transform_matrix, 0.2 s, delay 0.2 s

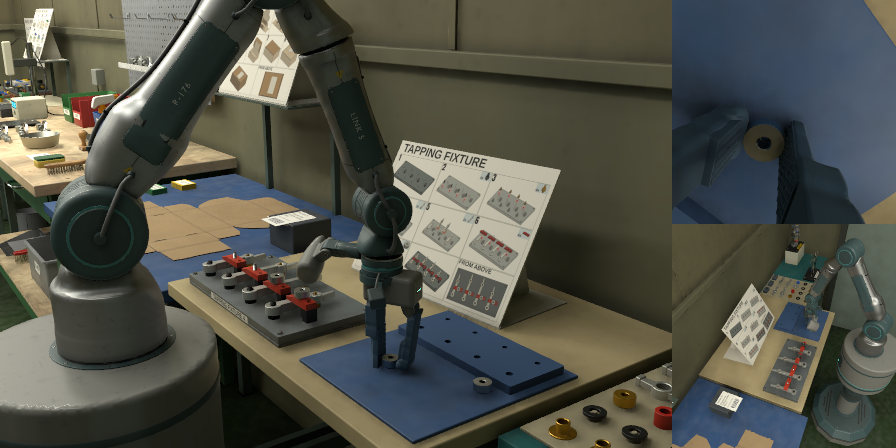R 404 -156 12, 0 0 -100, -41 91 0, 27. Base. Camera -344 -984 560, 60 75 -28, 78 -63 -3
matrix: -0.911 -0.413 -0.002 0.404 -0.413 0.911 0.003 -0.156 0.000 0.003 -1.000 0.012; gripper: 0.027
base: 0.000 0.000 0.000

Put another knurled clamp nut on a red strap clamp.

matrix: -0.911 -0.412 -0.004 0.404 -0.412 0.911 0.001 -0.156 0.003 0.003 -1.000 0.022; gripper: 0.000
